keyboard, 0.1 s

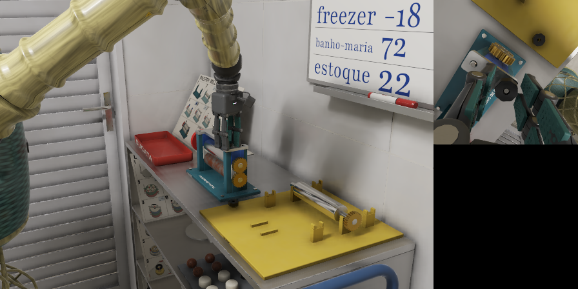R 26 371 1203, 0 100 0, -71 0 -70, 37. Base. Camera 546, -1 30 95, 100 2 0

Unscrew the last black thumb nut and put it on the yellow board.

> e1 x23
